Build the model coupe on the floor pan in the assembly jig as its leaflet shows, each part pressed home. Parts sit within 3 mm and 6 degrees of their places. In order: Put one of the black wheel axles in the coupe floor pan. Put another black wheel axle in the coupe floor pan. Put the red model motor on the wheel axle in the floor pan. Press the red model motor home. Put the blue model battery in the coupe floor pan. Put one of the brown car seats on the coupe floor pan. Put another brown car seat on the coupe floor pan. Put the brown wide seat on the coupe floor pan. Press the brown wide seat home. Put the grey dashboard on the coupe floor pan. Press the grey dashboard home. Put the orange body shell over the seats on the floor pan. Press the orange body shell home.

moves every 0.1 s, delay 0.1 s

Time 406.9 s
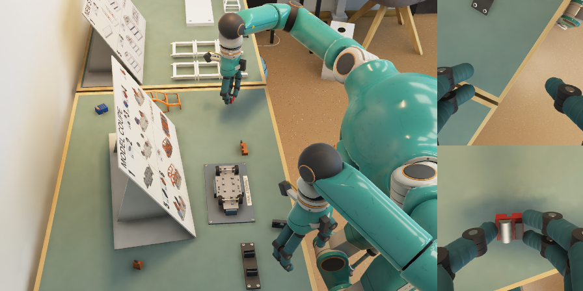C542 R508736568500600500533500594023t500479646i512520647m488519647e557699623 L541707405500600500585500553069t500544645i512457646m488457646e595671357

R483488447500491500500
R486487442500490501500e452504456
R489488440500489501500e458496455
R495491440500490500500e464493455
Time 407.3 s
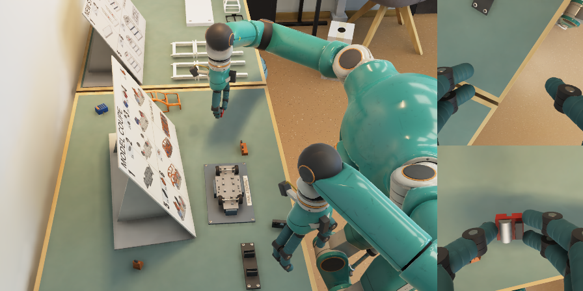C542 R501731544500600500518500598023t500479646i512520647m488519647e535705606 L541707405500600500585500553069t500544645i512457646m488457646e594671357

R501493440499490500500e471487458
R507496439499489500500e477476462
R510498439499489500500e481467462
R511502444499491500500e486468465
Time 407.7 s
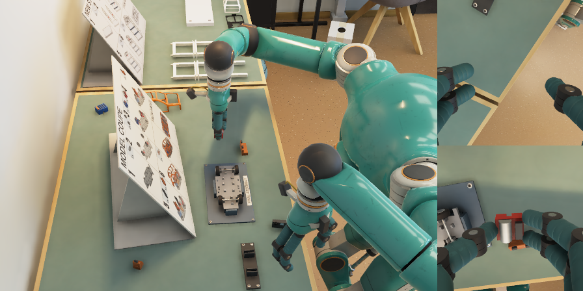C542 R502729517501600501502499600023t500479646i512520647m488519647e521698586 L541707405500600500585500553069t500544645i512457646m488457646e594671357

R510506450499492500500e490472467
R507512464499494500500e493486474
R503517481499497500500e496501486
R501513494
